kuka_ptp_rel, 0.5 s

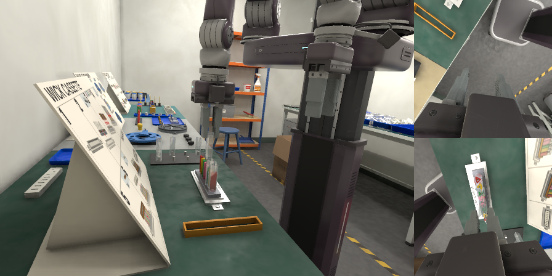R joints -28 60 1 110 1 8 -41, 384 -15 151, 0 0 -100, 93 -37 0, 18. L joints 1 -1 60 117 -1 4 -85, 267 192 232, 0 0 -100, -100 -8 0, 50. Torso joints 891. Base. Camera 746 456 284, -58 -78 -24, -81 59 6

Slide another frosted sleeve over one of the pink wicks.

R: PTP_REL {A1 -0.41, A2 1.65, A3 0.41, A4 -1.22, A5 0.10, A6 -0.84, A7 0.31}
R: GRIP(14.9)
